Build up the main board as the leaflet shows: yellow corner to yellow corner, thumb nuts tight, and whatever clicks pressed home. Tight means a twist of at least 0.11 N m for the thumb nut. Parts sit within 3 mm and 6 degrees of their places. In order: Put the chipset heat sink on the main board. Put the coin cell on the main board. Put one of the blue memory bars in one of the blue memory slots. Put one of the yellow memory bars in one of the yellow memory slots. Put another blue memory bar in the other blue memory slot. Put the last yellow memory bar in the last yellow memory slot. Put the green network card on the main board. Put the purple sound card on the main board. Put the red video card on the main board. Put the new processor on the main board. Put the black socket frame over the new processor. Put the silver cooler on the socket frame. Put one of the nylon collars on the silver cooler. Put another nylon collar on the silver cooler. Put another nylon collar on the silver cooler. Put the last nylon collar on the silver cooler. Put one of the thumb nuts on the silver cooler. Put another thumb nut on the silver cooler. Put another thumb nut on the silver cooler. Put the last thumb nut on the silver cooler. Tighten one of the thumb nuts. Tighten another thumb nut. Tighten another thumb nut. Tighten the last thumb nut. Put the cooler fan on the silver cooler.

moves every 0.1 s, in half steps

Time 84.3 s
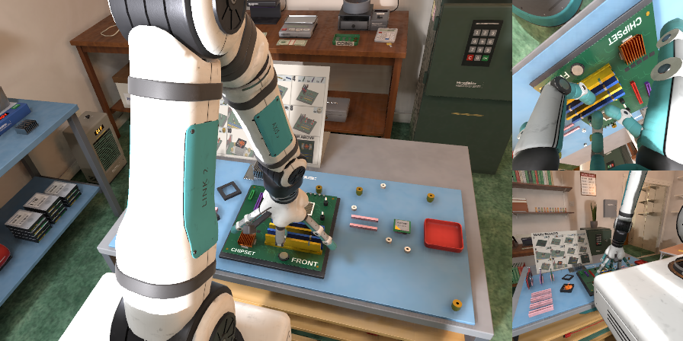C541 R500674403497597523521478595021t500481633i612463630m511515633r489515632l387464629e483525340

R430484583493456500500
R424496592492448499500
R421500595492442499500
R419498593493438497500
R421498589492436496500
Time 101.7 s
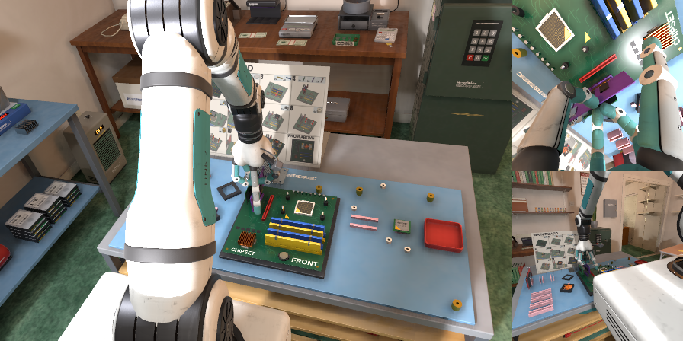C541 R485673438500600499404500529006t500489633i596469642m506509634r493509633l411471645e476539365

R493500497494500502500
R496506498
R499508496
R502508496
R502506496
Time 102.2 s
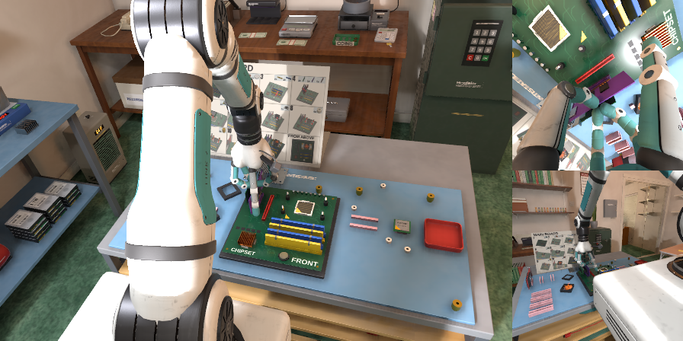C541 R484675437499600496404500529006t500489633i596469642m506509634r493509633l411471645e476541366

R503506498500500503500
R502506499
R503506498502500503500
R504506495504500505500
R504504495t500507495m495490491r504493494
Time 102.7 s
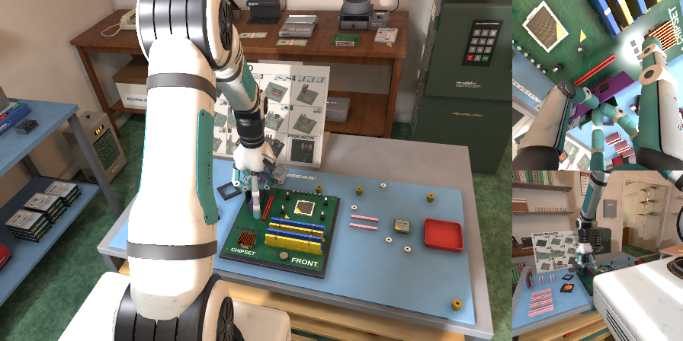C541 R485677437496600498404497529006t500489632i596469642m506509634r493509633l411471645e477542367

R502506496
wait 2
R500502497t500506497m496492494r503495496
R500498497t500502499m499497498r501498499
Rt500499500m500501500r500501500
hold
Rt500498500m501501500r499501500
Rm501501500r499501500
Rt500497500m502502500r498502500
hold
